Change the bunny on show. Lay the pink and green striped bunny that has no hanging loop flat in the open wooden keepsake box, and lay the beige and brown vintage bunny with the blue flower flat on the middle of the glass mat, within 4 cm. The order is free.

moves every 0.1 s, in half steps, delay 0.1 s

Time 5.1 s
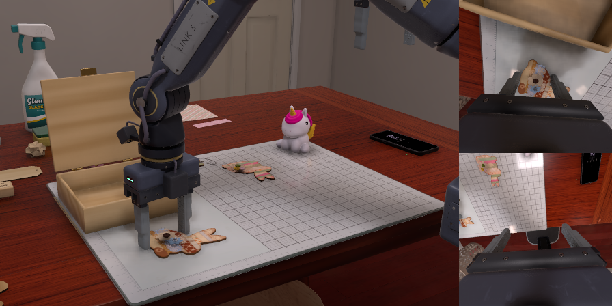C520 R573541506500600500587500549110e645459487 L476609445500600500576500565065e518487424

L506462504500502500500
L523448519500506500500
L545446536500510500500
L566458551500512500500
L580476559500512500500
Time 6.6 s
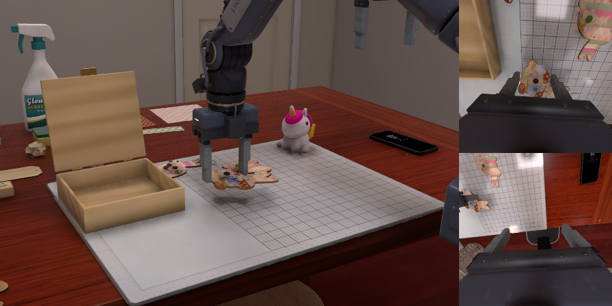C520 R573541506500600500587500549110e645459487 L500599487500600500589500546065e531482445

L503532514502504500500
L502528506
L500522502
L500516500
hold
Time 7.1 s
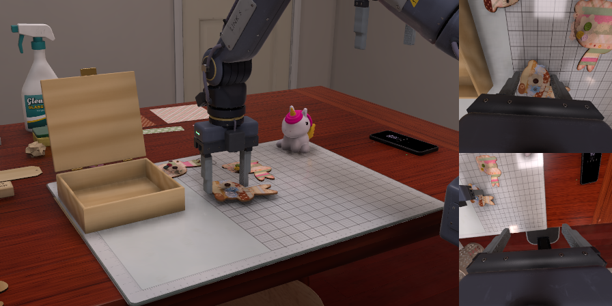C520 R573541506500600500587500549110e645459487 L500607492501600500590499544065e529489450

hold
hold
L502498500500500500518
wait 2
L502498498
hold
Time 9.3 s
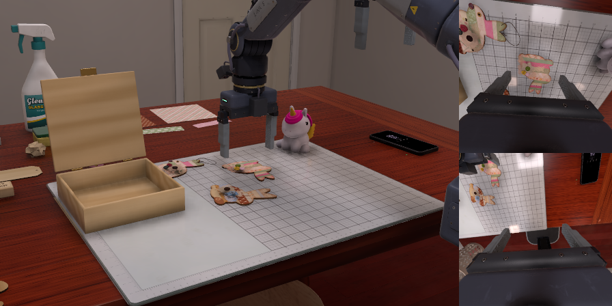C520 R573541506500600500587500549110e645459487 L511600523500600499585500552102e540496466

hold
hold
hold
L500510500
L500522500500502500500
L500528498
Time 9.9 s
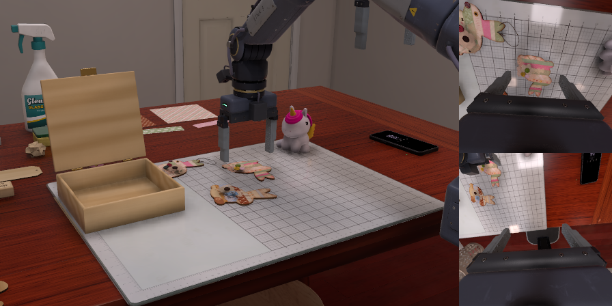C520 R573541506500600500587500549110e645459487 L511603523500600500585500552102e540497467

L502524498
L502518500
L500512502
L500506500
hold
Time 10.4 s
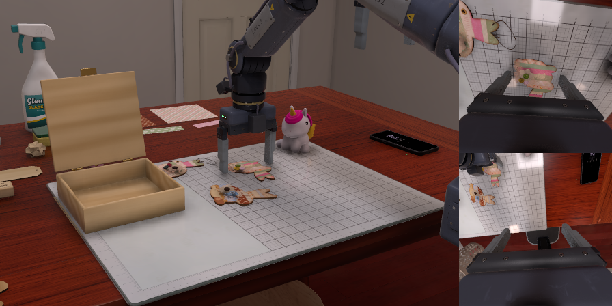C520 R573541506500600500587500549110e645459487 L511609524500600500586500551102e539501468

hold
L502498498502500500460
L502498500500500500460
L502498500500500500460
L502498500500500500460
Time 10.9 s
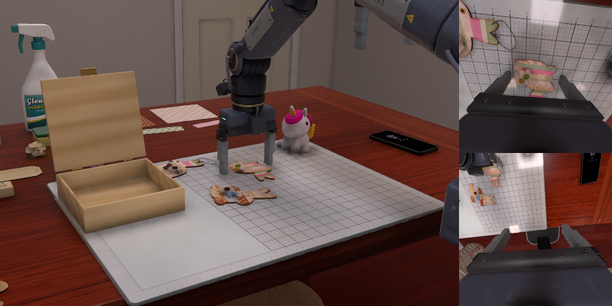C520 R573541506500600500587500549110e645459487 L511609523500600500586500551100e539502468

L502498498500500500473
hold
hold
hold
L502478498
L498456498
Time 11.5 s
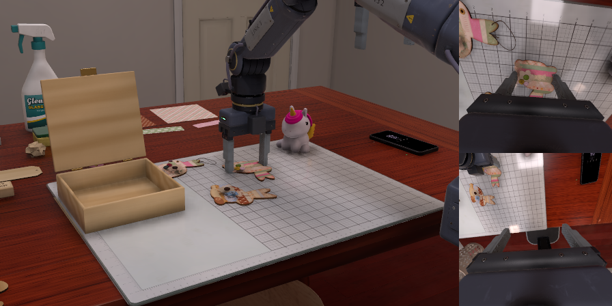C520 R573541506500600500587500549110e645459487 L511609524501600500586500551075e539502468

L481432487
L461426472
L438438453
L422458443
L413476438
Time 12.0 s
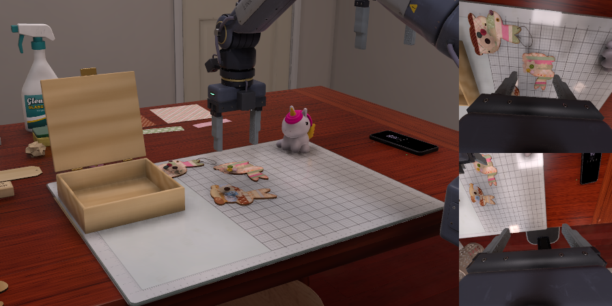C520 R573541506500600500587500549110e645459487 L503595518501600500586500551076e537493462

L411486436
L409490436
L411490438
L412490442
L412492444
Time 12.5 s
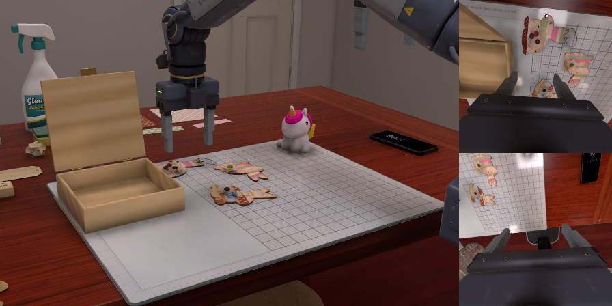C520 R573541506500600500587500549110e645459487 L479591502501600500586499551075e527495451

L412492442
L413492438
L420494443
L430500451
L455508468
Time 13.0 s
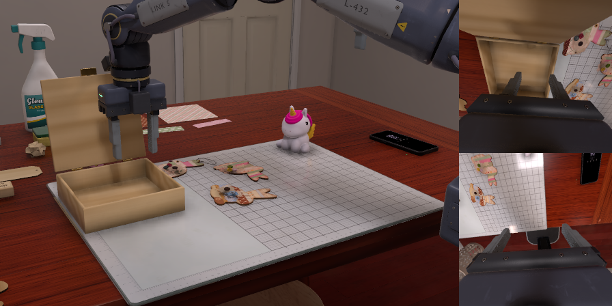C520 R573541506500600500587500549110e645459487 L456589487501600500586499551058e517505444

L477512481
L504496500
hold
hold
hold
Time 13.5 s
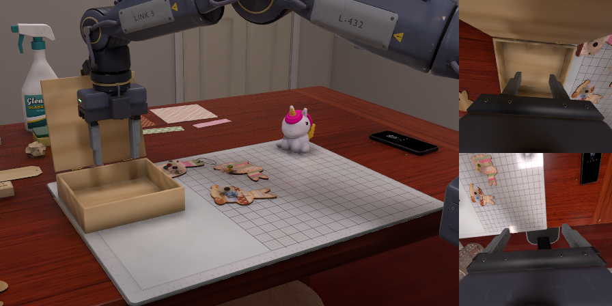C520 R573541506500600500587500549110e645459487 L451590484501600500586500551058e515510443

hold
L518498509500500500540
L535498521500498500540
L560496541500498500540
L580496553500496500540
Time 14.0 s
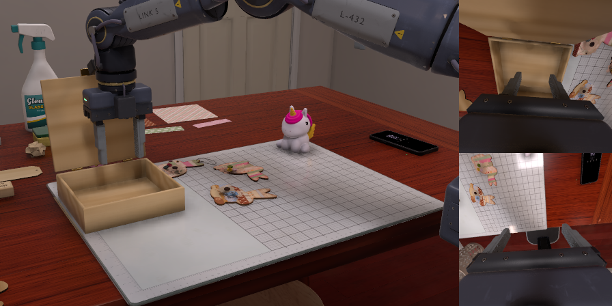C520 R573541506500600500587500549110e645459487 L454590486501600500586499551058e516508444

L590498558500496500538
L594502558500496500500
L592502560500496500500
L593502564500494500500
L595500564
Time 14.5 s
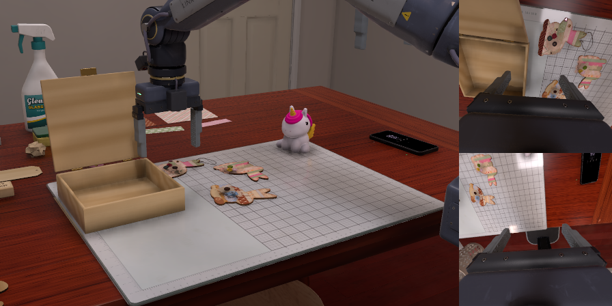C520 R573541506500600500587500549110e645459487 L478591502501600500584500555103e527495453

L596502560500496500500
L594506560500496500500
L588516560500496500500
L568528547502496500500
L553538532
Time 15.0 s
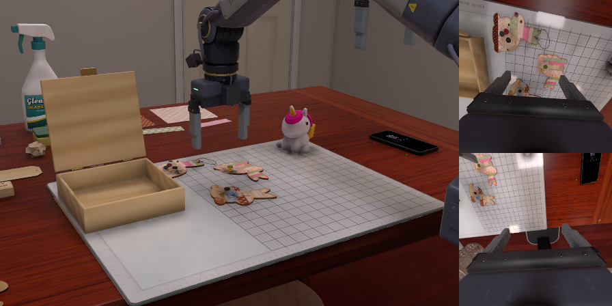C520 R573541506500600500587500549110e645459487 L499593517500600499581500558103e536493461

L531538515500498498500
L514532505
L500516500
L502506498
hold
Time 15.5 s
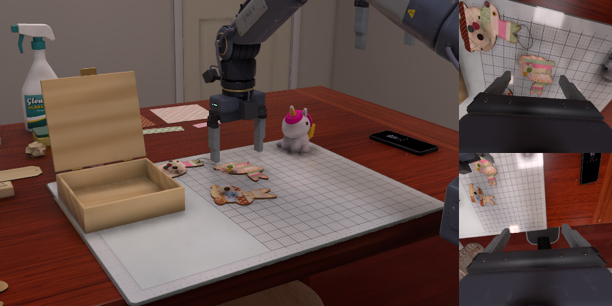C520 R573541506500600500587500549110e645459487 L506601521501600499581499559103e538498465

hold
hold
L504510500
L506524502
L506530504500502500500
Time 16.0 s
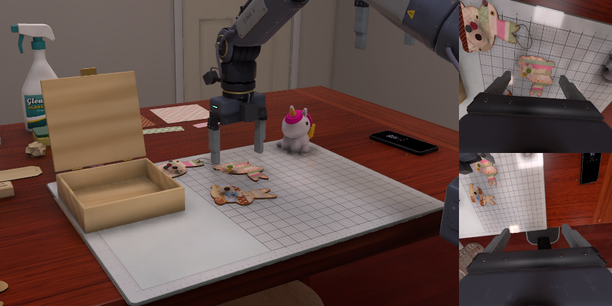C520 R573541506500600500587500549110e645459487 L506603521501600500581499559103e538498466

L504528506
L502520504
L504514500
L502506498
hold
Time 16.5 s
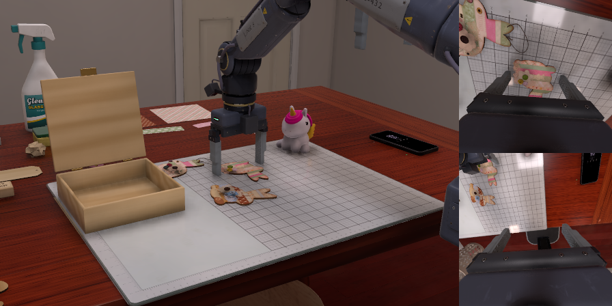C520 R573541506500600500587500549110e645459487 L507609523501600500581499559103e537503468

L502500498500500502460
L502500498500500500460
L502500498500500500460
hold
L504500498500500500464
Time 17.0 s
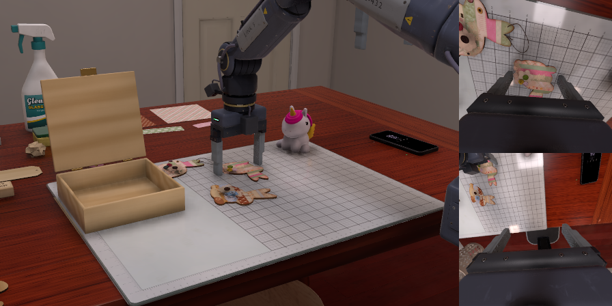C520 R573541506500600500587500549110e645459487 L506609522501600500581500558088e537503468

hold
hold
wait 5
L502482500
L500462498
L486436489
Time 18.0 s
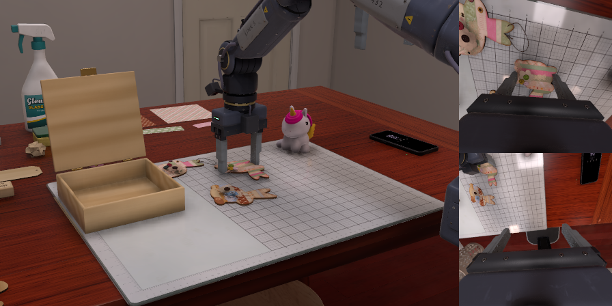C520 R573541506500600500587500549110e645459487 L507607522501600499581500559075e538503468

L471426477
L446436460500502500500
L430458447500504500500
L419478439500504500500
L415486436500504500500
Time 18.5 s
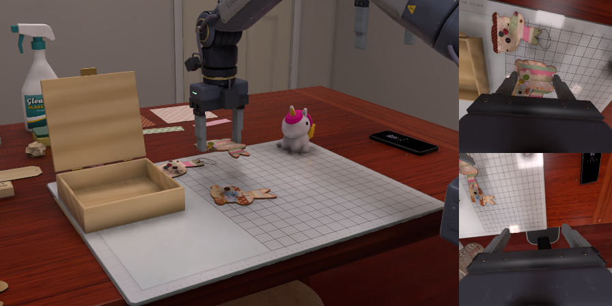C520 R573541506500600500587500549110e645459487 L494593513501600500582499557075e534494460

L415494438500504500500
L414496442500504502500
L414496442500504502500
L416492442500504500500
L416490440500504500500
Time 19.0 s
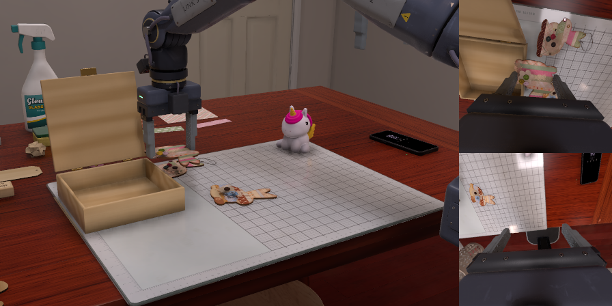C520 R573541506500600500587500549110e645459487 L469592496501600500584499554075e522500449

L420492443
L428496445500502502500
L440500449500504502500
L459504464
L477508481
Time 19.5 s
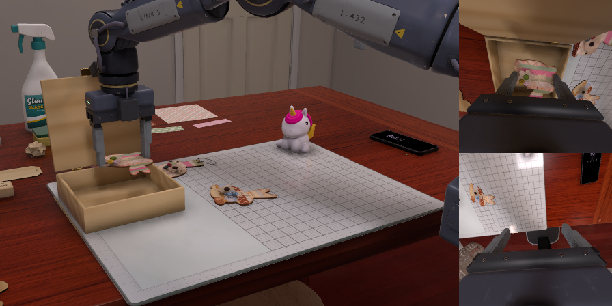C520 R573541506500600500587500549110e645459487 L452591484501600500586499551075e516508444

L490506492
hold
hold
hold
L500514502
L498530502
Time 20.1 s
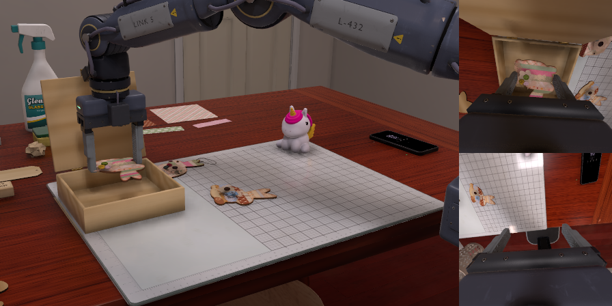C520 R573541506500600500587500549110e645459487 L450593482501600500586500551075e514512443

L498544500
L498544498
L502542498
L504534500
L502522500
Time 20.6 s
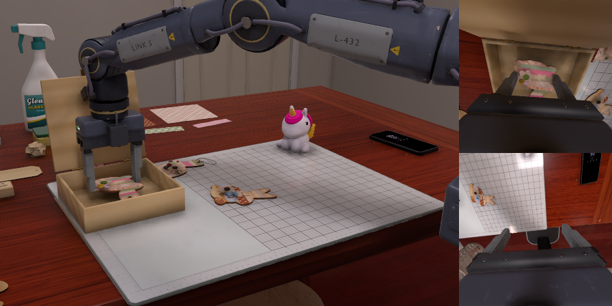C520 R573541506500600500587500549110e645459487 L449603483501600500586499551075e513521444

L502516498500500500518
hold
hold
hold
hold
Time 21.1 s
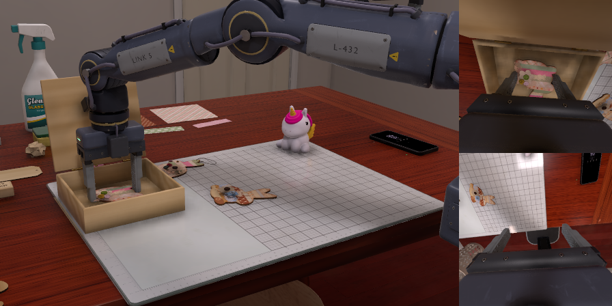C520 R573541506500600500587500549110e645459487 L449607483501600500586499551080e513524444

hold
hold
hold
L504480498
L504460498
L504428498
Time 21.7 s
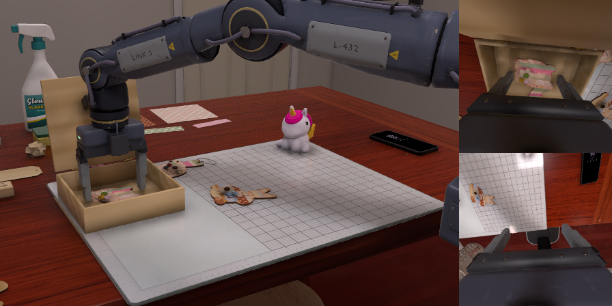C520 R573541506500600500587500549110e645459487 L449605483501600500586499551093e513523444

L510408496
L520398491
L533404481
L541416476
L543438474
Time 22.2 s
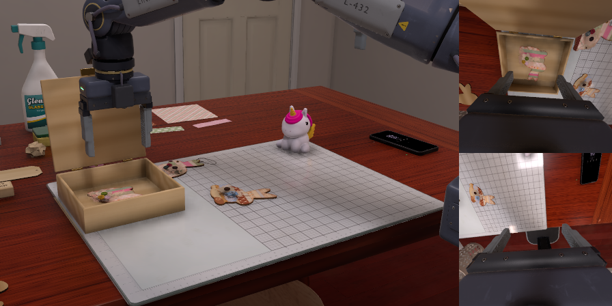C520 R573541506500600500587500549110e645459487 L453582480500600500586500551093e516503441

L537458478
L527472483
L516486493
hold
hold
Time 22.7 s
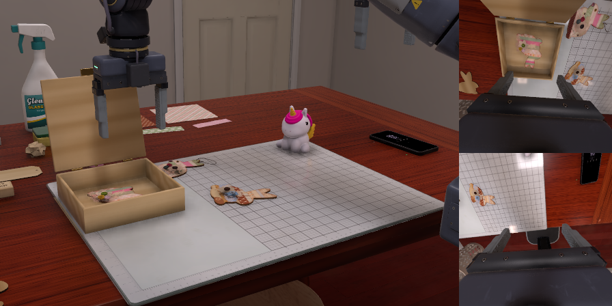C520 R573541506500600500587500549110e645459487 L460575476501600500586500551093e521488436

hold
hold
hold
hold
hold
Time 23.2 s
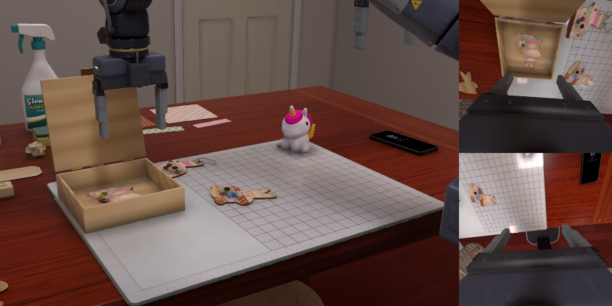C520 R573541506500600500587500549110e645459487 L460575476501600500586499551093e521488436

hold
hold
hold
hold
hold
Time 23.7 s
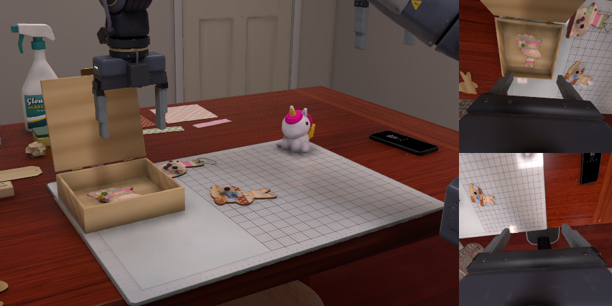C520 R573541506500600500587500549110e645459487 L460575476501600500586499551093e521488436

done
